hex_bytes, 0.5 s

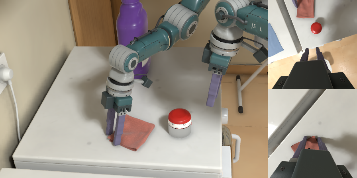R -117 734 841, -22 97 -11, -45 0 89, 39. L 139 594 797, -15 99 6, 38 0 92, 26. Camera 749, -5 57 82, 100 8 0

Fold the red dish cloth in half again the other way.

8477FC6E47F07F681346C800800800800800800AE5
